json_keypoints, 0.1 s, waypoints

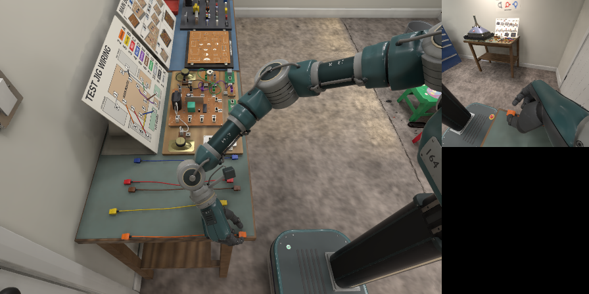R 409 -15 814, -60 0 -80, 0 100 0, 11, tips 15 29 124, 16 65 125, 6 44 74, -10 41 66, -22 40 59. Base. Camera 478 207 1550, -3 -57 -82, -100 3 1
{"arm": {"points": [481.2, -14.8, 909.2, 408.8, -30.6, 813.6, 408.8, 0.3, 813.4], "thumb": [15.1, 28.6, 124.3], "index": [15.6, 65.1, 125.4], "middle": [6.4, 44.0, 74.2], "ring": [-10.4, 40.7, 66.4], "little": [-21.7, 39.5, 59.2]}, "base": [0.0, 0.0, 0.000]}

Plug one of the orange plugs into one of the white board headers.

{"arm": {"points": [480.2, -16.4, 905.2, 408.3, -31.4, 809.0, 408.3, -1.0, 809.1], "thumb": [15.3, 29.5, 124.3], "index": [15.5, 65.3, 125.4], "middle": [6.4, 43.9, 74.2], "little": [-21.8, 39.7, 59.2]}, "base": [0.1, -0.3, 0.000]}
